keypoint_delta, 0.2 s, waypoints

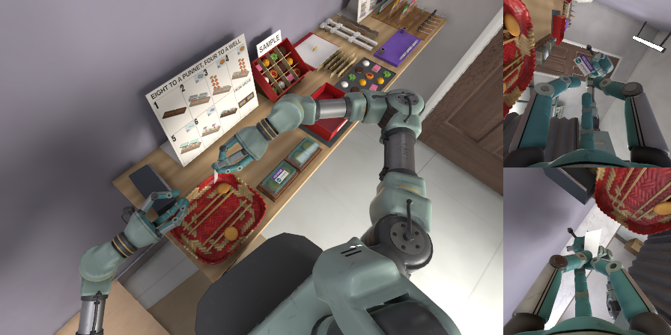R -56 651 401, -75 52 -41, 56 16 -81, 2, tips 0 1 144, -11 6 140, -9 -10 145. L -156 677 316, 72 -9 69, -55 -68 48, 23, tips 0 20 146, 17 -10 146, -17 -10 147. Base. Camera 873, 4 85 53, 100 -5 0

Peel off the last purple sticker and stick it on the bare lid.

R503496481489499533478498537t500507496i500487497m521503491 L512506494482477506489489514t500499500i500500500m500500500 B500500500
